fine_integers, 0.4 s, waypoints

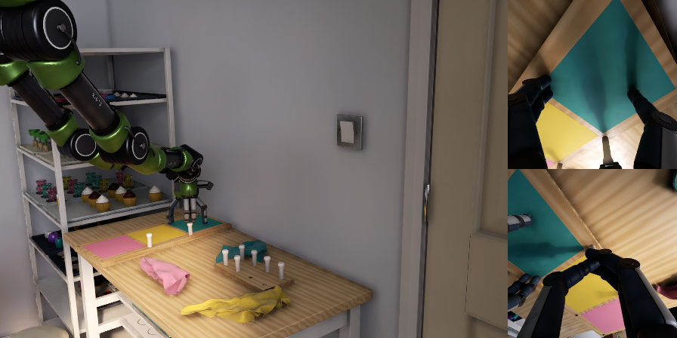R 605 149 855, 0 0 -100, -42 -91 0, 0, tips 0 3 140, 12 -1 144, -12 -1 143. L 660 261 812, 1 0 -100, 71 -70 1, 111, tips 0 62 146, 12 -66 146, -12 -66 145. Base. Camera -204 -1303 1383, 59 78 -21, 80 -60 -3
60519,14944,85516,-30646,6836,-28,0,0,282,14025,1152,-113,14352,-1151,-87,14284,66047,26107,81222,28997,12063,174,11076,0,6182,14585,1152,-6591,14552,-1151,-6618,14528,0,0,0

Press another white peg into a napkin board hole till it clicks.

60941,15093,85098,-30684,6836,35,0,0,2361,12479,1151,-1939,13169,-1152,-1850,13230,66434,26248,80799,29000,12063,176,10890,0,6360,14611,1152,-6231,14713,-1152,-6156,14682,0,-9,-3
